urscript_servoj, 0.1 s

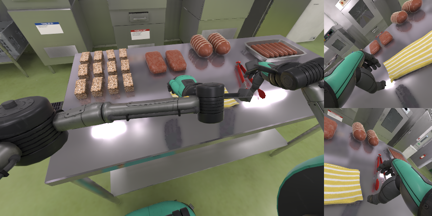R joints -12 45 33 132 27 -77 40, 442 -458 94, 26 -9 -96, 82 -51 26, 77, tips 15 1 124, 21 92 126, 4 92 125, -13 93 122, -28 93 107. L joints 80 -6 -87 98 17 -99 88, 441 -194 84, 31 -3 -95, -95 9 -31, 42, tips 15 -18 124, 21 -75 126, 4 -75 126, -13 -75 121, -27 -78 110. Torso joints 230. Camera 140 -23 426, 61 -20 -77, -27 -96 4
servoj([-0.2046, 0.7780, 0.5677, 2.2992, 0.4657, -1.3483, 0.6896]) # right
rq_move(52) # right
set_thumb([0.015, 0.001, 0.124]) # right
set_index([0.021, 0.092, 0.126]) # right
set_middle([0.004, 0.092, 0.125]) # right
set_ring([-0.013, 0.093, 0.122]) # right
set_little([-0.028, 0.093, 0.107]) # right
servoj([1.3907, -0.1011, -1.5229, 1.7053, 0.2941, -1.7304, 1.5356]) # left
rq_move(144) # left
set_thumb([0.015, -0.018, 0.124]) # left
set_index([0.021, -0.075, 0.126]) # left
set_middle([0.004, -0.075, 0.126]) # left
set_ring([-0.013, -0.075, 0.121]) # left
set_little([-0.027, -0.078, 0.110]) # left
set_torso([0.230])

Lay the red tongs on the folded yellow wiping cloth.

servoj([-0.0642, 0.8512, 0.4618, 2.2265, 0.3985, -1.4856, 0.8501]) # right
set_thumb([0.015, 0.000, 0.124]) # right
set_index([0.021, 0.092, 0.125]) # right
set_middle([0.004, 0.093, 0.126]) # right
set_little([-0.027, 0.092, 0.108]) # right
servoj([1.4730, -0.0728, -1.5181, 1.7350, 0.4058, -1.7361, 1.5639]) # left
set_torso([0.229])
